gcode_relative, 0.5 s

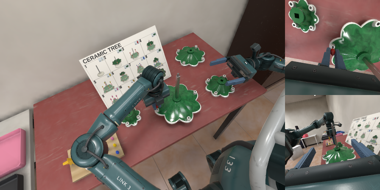R 407 -188 997, 17 98 10, 98 -17 0, 110. L 449 103 911, 0 0 -100, 0 -100 0, 14. Base. Camera 128 231 1518, 56 -13 -82, -43 -89 -15

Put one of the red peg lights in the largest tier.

T2 G91 G1 X0.1 Y-0.3 Z-13.7 A0.0 B0.0 C0.0 S9.5
